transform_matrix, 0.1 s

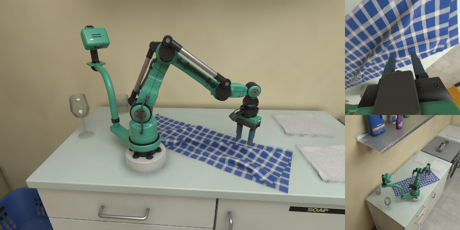R 267 -224 88, 0 0 -100, -2 -100 0, 34. Camera -315 -536 484, 57 69 -44, 77 -64 -2
matrix: 1.000 -0.018 0.001 0.267 -0.018 -1.000 0.003 -0.224 0.001 -0.003 -1.000 0.088; gripper: 0.034

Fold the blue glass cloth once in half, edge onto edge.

matrix: 0.996 0.087 0.001 0.269 0.087 -0.996 0.003 -0.277 0.001 -0.003 -1.000 0.086
